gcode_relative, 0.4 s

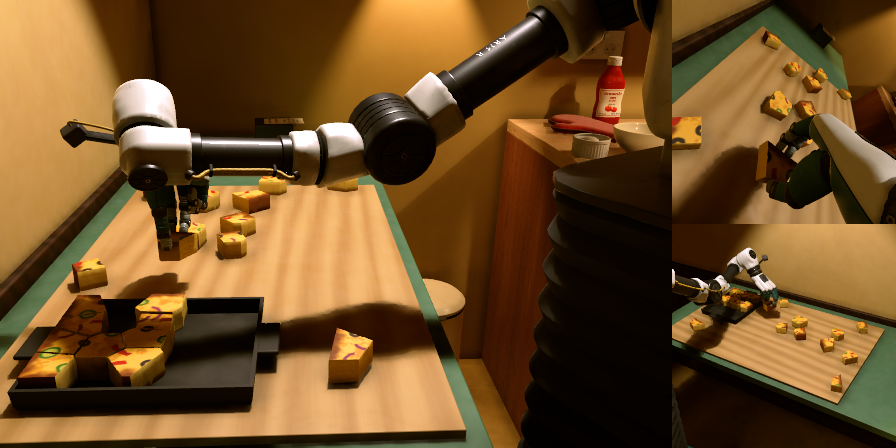R 484 -520 96, 0 0 -100, -58 -82 0, 37, tips 15 19 125, 24 72 126, 6 71 126, -10 43 56, -22 42 51. Base. Camera 734 329 439, -50 -79 -36, -85 53 1

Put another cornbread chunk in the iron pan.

G91 G1 X1.6 Y-1.2 Z-1.3 A0.0 B0.0 C0.0 S22.6
M100 (base) 9.7 -20.7 9.9
